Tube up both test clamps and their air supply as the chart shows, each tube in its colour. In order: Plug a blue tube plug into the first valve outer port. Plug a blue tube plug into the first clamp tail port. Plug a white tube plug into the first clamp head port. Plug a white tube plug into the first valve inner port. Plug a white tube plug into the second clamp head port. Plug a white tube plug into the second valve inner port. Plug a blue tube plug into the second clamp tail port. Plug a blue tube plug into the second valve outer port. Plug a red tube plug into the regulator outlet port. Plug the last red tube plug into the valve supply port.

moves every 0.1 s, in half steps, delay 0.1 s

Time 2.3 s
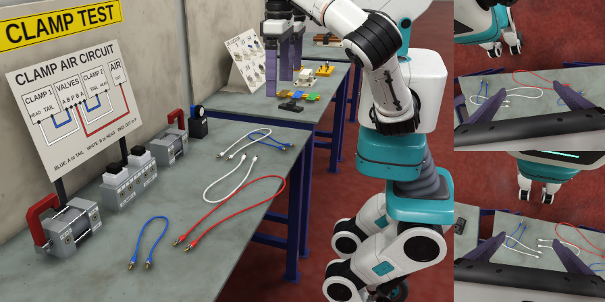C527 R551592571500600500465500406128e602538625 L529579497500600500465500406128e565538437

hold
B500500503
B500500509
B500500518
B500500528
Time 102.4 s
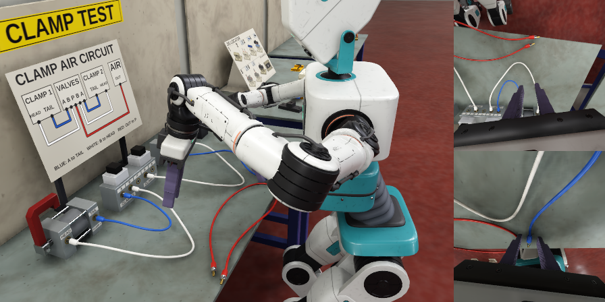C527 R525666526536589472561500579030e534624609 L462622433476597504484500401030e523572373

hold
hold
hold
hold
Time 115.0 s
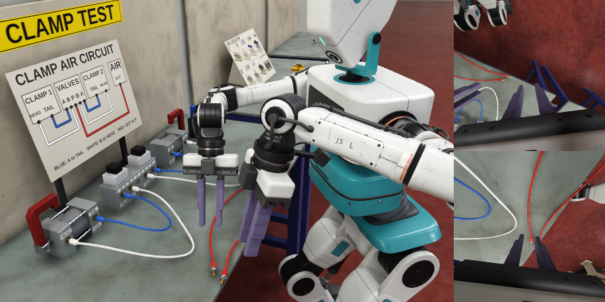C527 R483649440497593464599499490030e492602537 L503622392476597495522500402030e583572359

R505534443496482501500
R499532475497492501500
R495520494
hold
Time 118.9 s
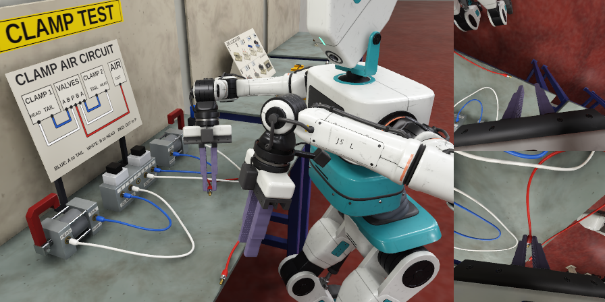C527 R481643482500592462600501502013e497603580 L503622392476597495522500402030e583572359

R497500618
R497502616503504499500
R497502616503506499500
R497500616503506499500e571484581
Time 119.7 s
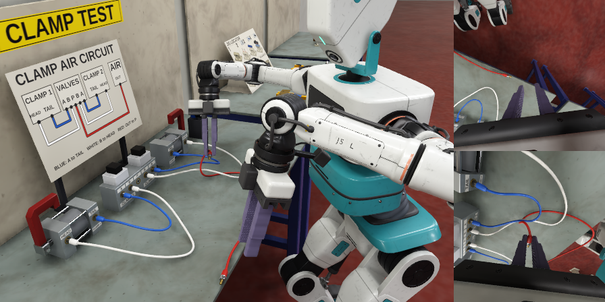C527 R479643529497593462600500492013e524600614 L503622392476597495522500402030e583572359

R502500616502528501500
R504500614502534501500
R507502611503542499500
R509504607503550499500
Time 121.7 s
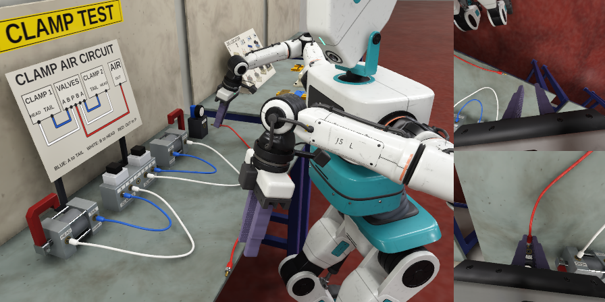C527 R483654611467593515459500409013e574580627 L503622392476597495522500402030e583572359

R500498500
hold
hold
R489502501
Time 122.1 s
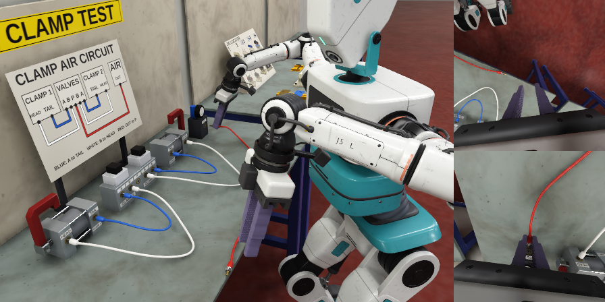C527 R482655611467593515460500408013e574580627 L503622392476597495522500402030e583572359

R479504502
R478502504
R484500505
R488500505
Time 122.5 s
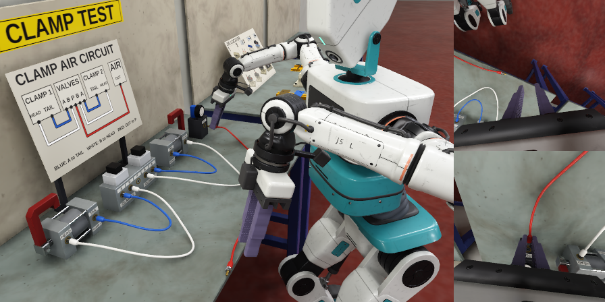C527 R478655612467593515460500408013e570582627 L503622392476597495522500402030e583572359

R491500503
R490500505
R487500507
R486500506
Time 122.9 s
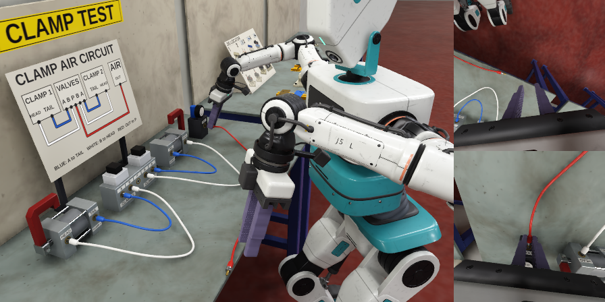C527 R476655613467593515460500408013e569583627 L503622392476597495522500402030e583572359

R481500509
R477500512
R476502511
R477502512
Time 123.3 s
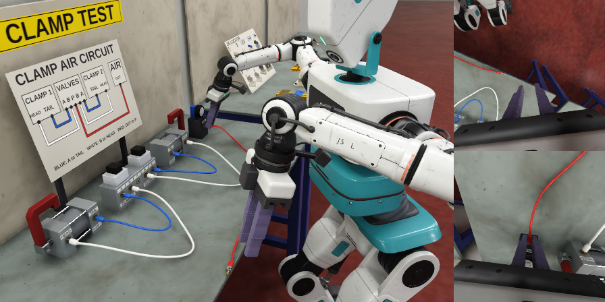C527 R474655613469594514460500408013e566584627 L503622392476597495522500402030e583572359

hold
hold
R494500505
R504500499
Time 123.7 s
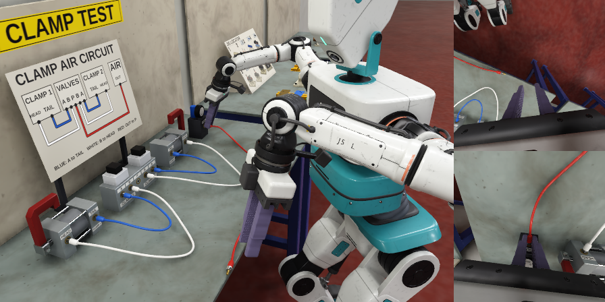C527 R473655614469594514460500408013e565584627 L504622392476597495522500402030e583572359

R507500498
hold
hold
hold
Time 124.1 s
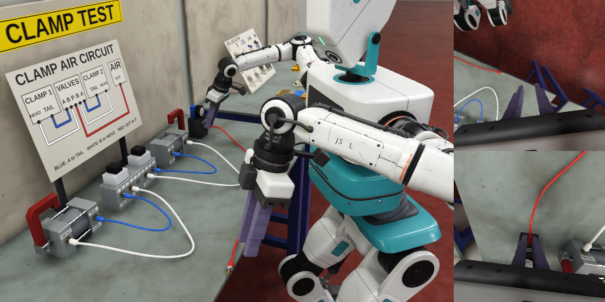C527 R473655614467593515460500408013e567583627 L503622392476597495522500402030e583572359

R503500499500502500517
R502498501
hold
hold
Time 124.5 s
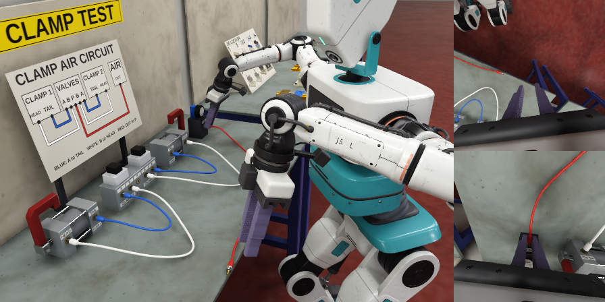C527 R474655614466593515459500409023e567583627 L503622392476597495522500402030e583572359

hold
hold
hold
R508474494
R517450484498498499500
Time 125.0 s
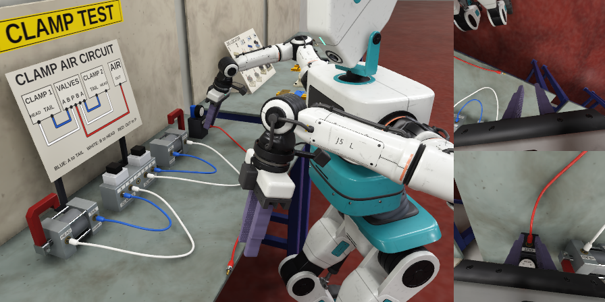C527 R474655614467593515459500409030e567583627 L503622392476597495522500402030e583572359

R522448448500488500500
R522464408501476498500
R517480386501470498500e478518504
R515492379500468500500
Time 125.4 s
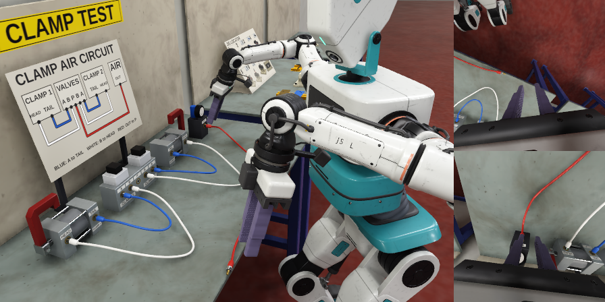C527 R478645603465593512468500405030e569582627 L503622392476597495522500402030e583572359

R511498376500468500500
R512502374498466499500
R512504374498466499500
R511504376498466499500
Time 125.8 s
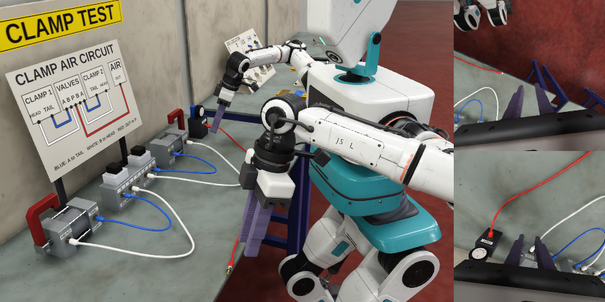C527 R481644576463593504492501400030e558588627 L503622392476597495522500402030e583572359

R509504375498466499500
R509504375500468500500
R509504375500468500500e385546445
R509506375498466499500
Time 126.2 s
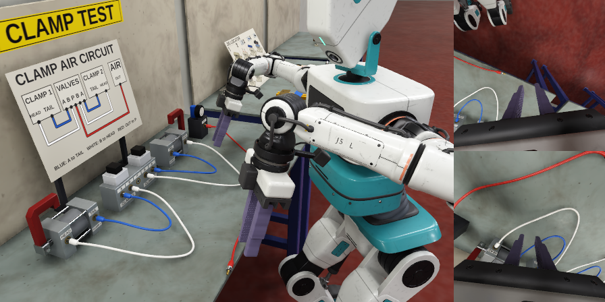C527 R484645549464593494517501401030e535599621 L503622392476597495522500402030e583572359

R509506375498466499500
R509508375500466500500
R509506375500466500500
R509506375497466501500
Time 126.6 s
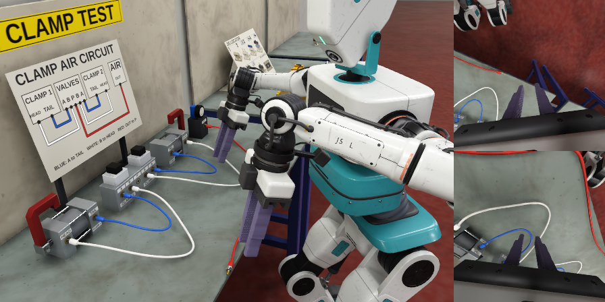C527 R486646522467593486541500409030e512607603 L503622392476597495522500402030e583572359

R509506375497466501500e439512399
R511508376498466499500e449506402
R511506378498466499500
R509506377497468501500
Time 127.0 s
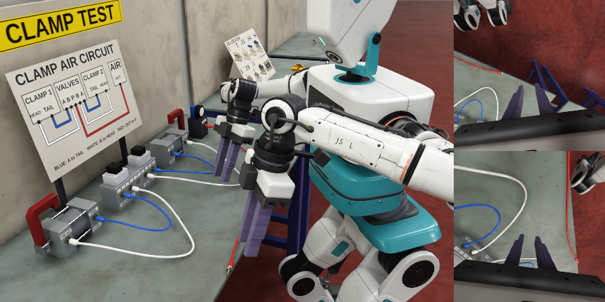C527 R488648495471593477563500422030e498610580 L503622392476597495522500402030e583572359

R509508375497468501500
R509508375497466501500
R509506377497466501500
R509508377498466499500
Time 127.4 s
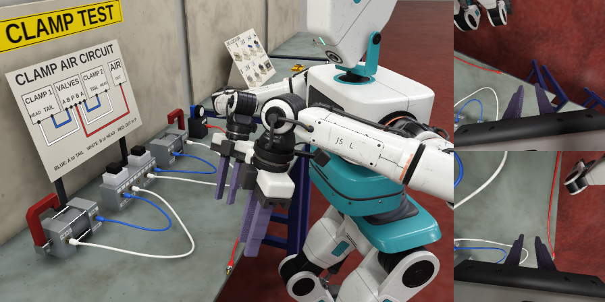C527 R491650468478593471580500440030e493611557 L503622392476597495522500402030e583572359

R509510377498466499500
R508510379497468501500
R507510389496470501500
R507514404496474501500
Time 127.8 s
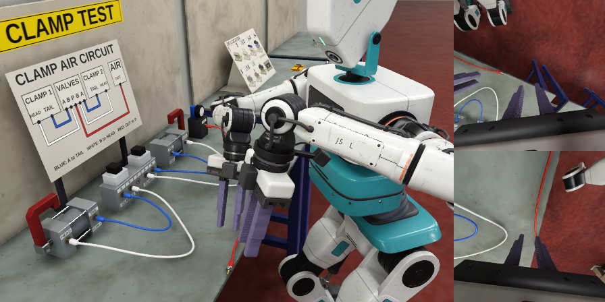C527 R493652441486593467592500462030e494610535 L503622392476597494522500402030e583572359

R502522438497484501500
R499526470497492501500e507506485
R499520491e500502500
Re498502506
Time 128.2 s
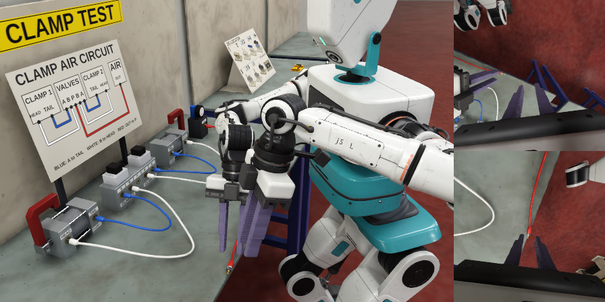C527 R495656426491593465597500475030e497610524 L503622392476597495522500402030e583572359

hold
hold
hold
hold
R498510499
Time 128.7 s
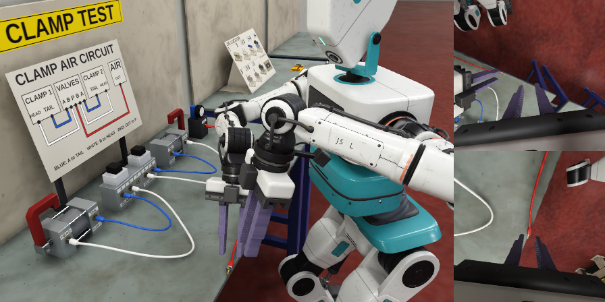C527 R495657426490593464597500475030e497610524 L503622392476597495522500402030e583572359

R498522499
R497534501
R497540501
R498534499
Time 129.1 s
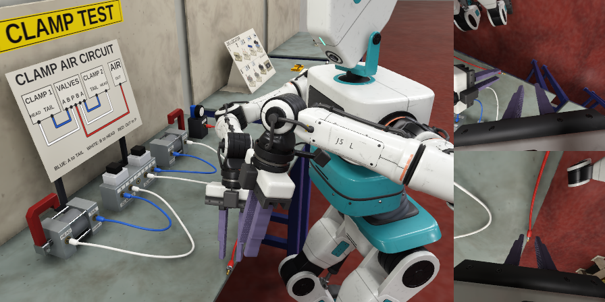C527 R494661426490593464597500475030e497612525 L503622392476597495522500402030e583572359

R498520499
R500510500
hold
hold
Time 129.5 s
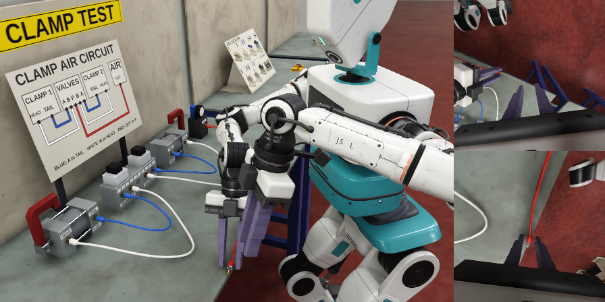C527 R494666426490593464597500475030e498615525 L503622392476597495522500402030e583572359

R500502500500500500470
hold
hold
hold
hold
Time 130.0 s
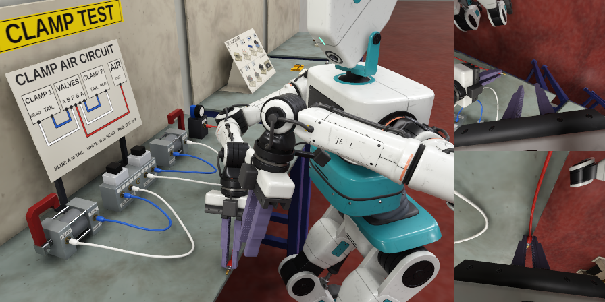C527 R494666426490593464597500475013e498615525 L503622393476597495522500402030e583572359

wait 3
R503476499
R499452504501504498500
R481442528500520500500
R462450555500536500500
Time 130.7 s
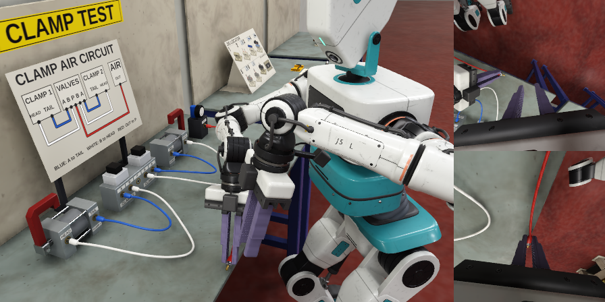C527 R494661427490593464596500474013e497613525 L503622392476597495522500402030e583572359

R450468574500546500500
R445482581501552498500
R445490583503554499500
R444494585503554499500e492494548
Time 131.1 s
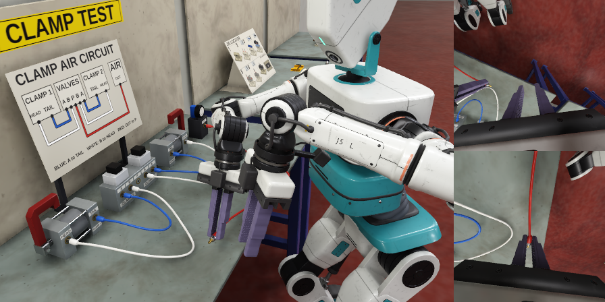C527 R484653441479593468583500444013e494611535 L503622392476597495522500402030e583572359

R444496585502556501500e493492550
R444498585502556501500
R444500585503554499500
R444500585501554498500
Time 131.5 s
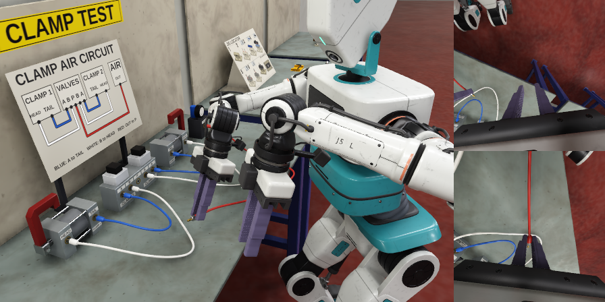C527 R471652460468593480553500415013e492610546 L503622392476597495522500402030e583572359

R442500585500554500500
R443498583502554501500
R445500583503554499500
R443500583500554500500e500492527
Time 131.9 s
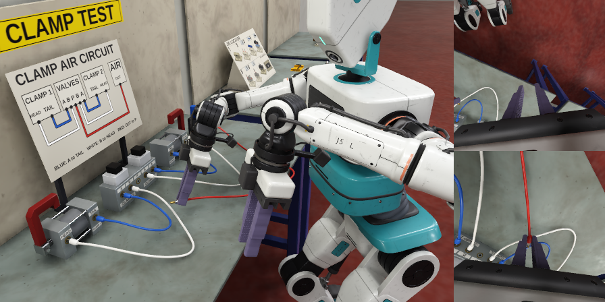C527 R459652478464593494515500401013e492610553 L503622392476597495522500402030e583572359

R442502585500552500500
R441502582500550500500
R441504574500544500500
R445506563500534500500
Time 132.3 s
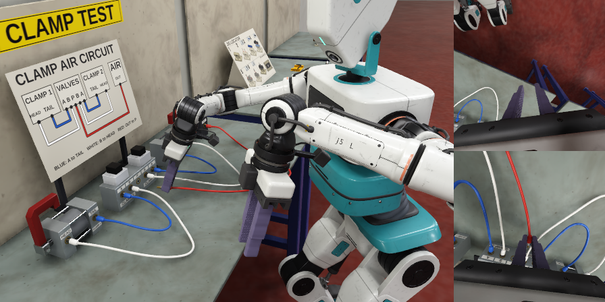C527 R446652496465593509475500403013e493609559 L503622392476597495522500402030e583572359

R453510542502518501500
R466510523
R481506507499500502500
R493502502
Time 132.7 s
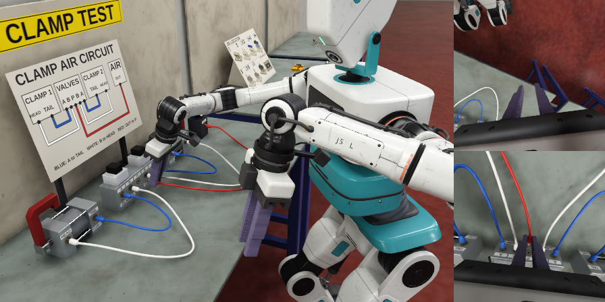C527 R436655506468594515460501408013e493609560 L503622392476597495522500402030e583572359

hold
hold
R490502499
R481504500
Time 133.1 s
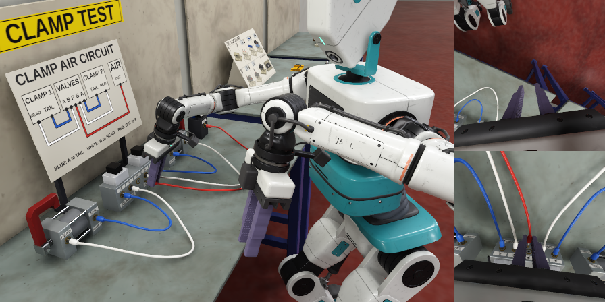C527 R435655506467593514460500409013e493609561 L503622392476597495522500402030e583572359

R480502502
R484500503
R486498504
R489500503
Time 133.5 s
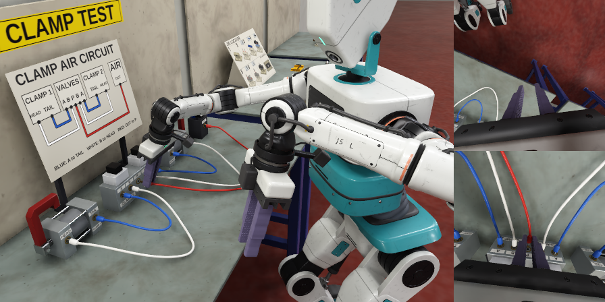C527 R431655507467593514460500408013e492609559 L503622392476597495522500402030e583572359

R490500505
R488500505
R486500506
R481500509
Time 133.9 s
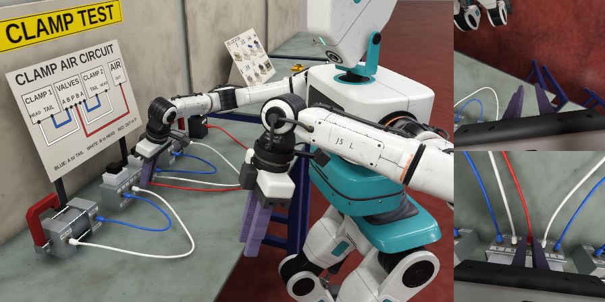C527 R429655508468594514460500408013e492608558 L503622392476597495522500402030e583572359

R478500510
R476500511
hold
R481500509
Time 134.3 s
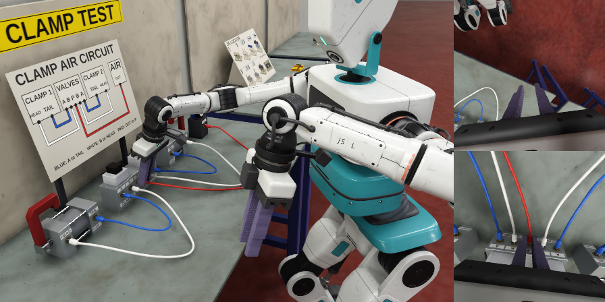C527 R427655509470594514460500408013e492607558 L504622392476597495522500402030e583572359

hold
hold
R495500503
R505500497
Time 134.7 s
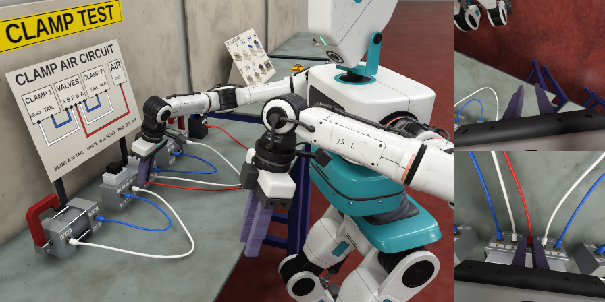C527 R427655509469594514460500408013e492607558 L503622392476597495522500402030e583572359

Re500498506
R505500497
hold
hold
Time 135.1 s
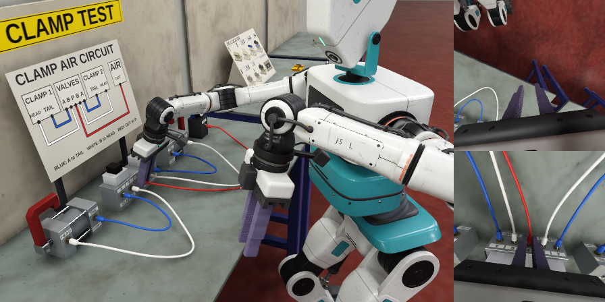C527 R427655509467593514460499409013e492607559 L503622392476597495522500402030e583572359

R505500497501500498517
R503500499
hold
hold
hold
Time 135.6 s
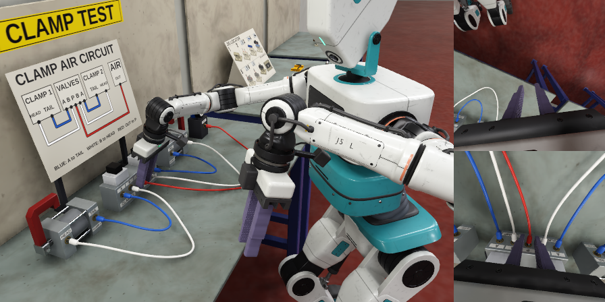C527 R427655508467593514460500408030e492607559 L503622392476597495522500402030e583572359

hold
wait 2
R505472497
R513444498
R531426514498492499500
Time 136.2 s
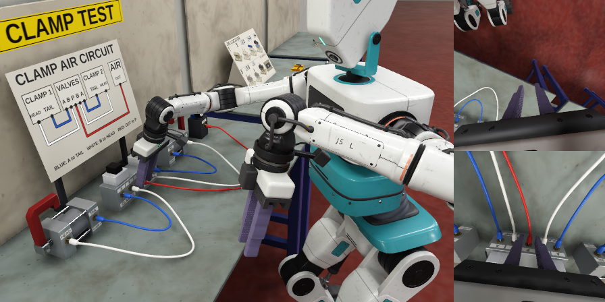C527 R428653508467593515460500409030e492606558 L503622392476597495522500402030e583572359

R549424538499482497500e507464565
R561432561499472496500e518446598
R572448571499468491500e530446612
R576460578499466489500e545458612
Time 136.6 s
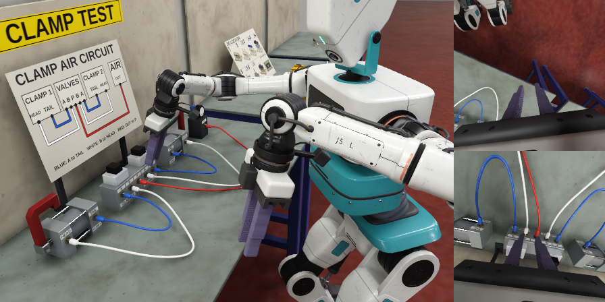C527 R437637515466594510471499404030e494598571 L503622392476597495522500402030e583572359

R578464581499466489500e552474604
R578466581501464490500e558484596
R578468579501464490500
R571470574500468492500
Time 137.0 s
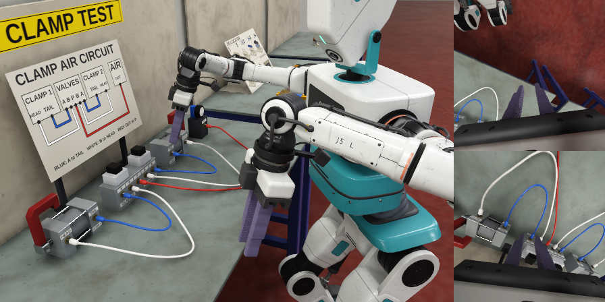C527 R453629532470595501497500400030e504592595 L503622392476597495522500402030e583572359

R563470566500472492500
R549480551502478492500
R534488533502484494500
R516494517
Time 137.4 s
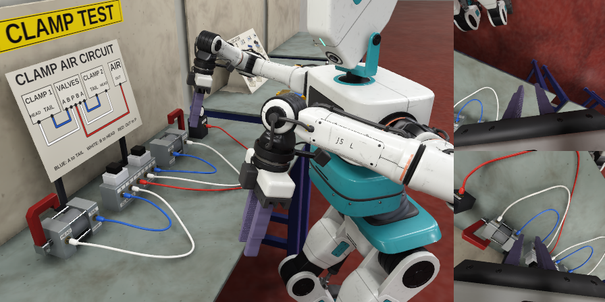C527 R466623546475597495518500402030e516591608 L503622393476597495522500402030e583573359

hold
hold
hold
R502500501
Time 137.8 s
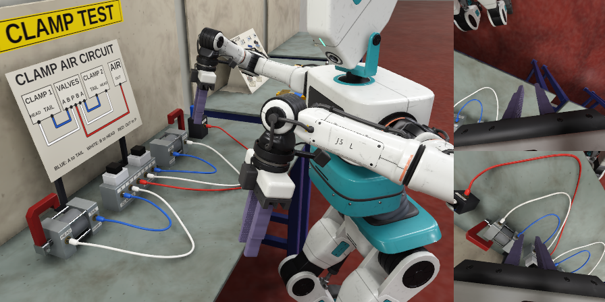C527 R468622549476597495522500402030e518591610 L503622392476597495522500402030e583573359

hold
hold
hold
hold
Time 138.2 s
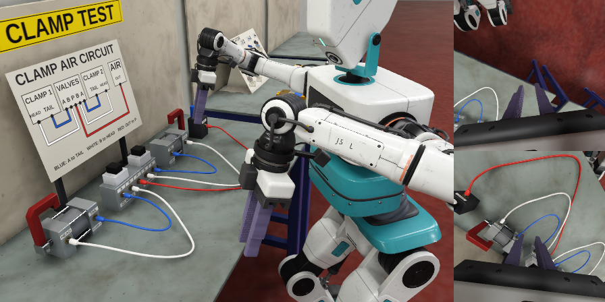C527 R469622549476597495522500402030e518591610 L503622392476597495522500402030e583573359

hold
hold
hold
hold
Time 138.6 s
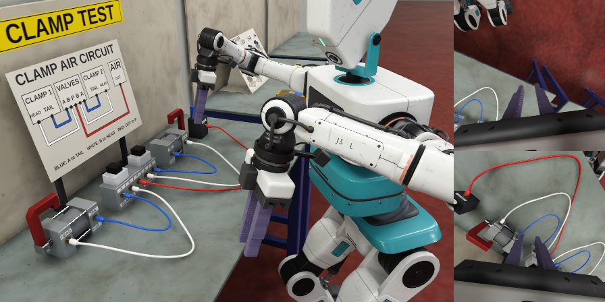C527 R469622549476597495521500402030e518591610 L503622392476597495522500402030e583573359

done
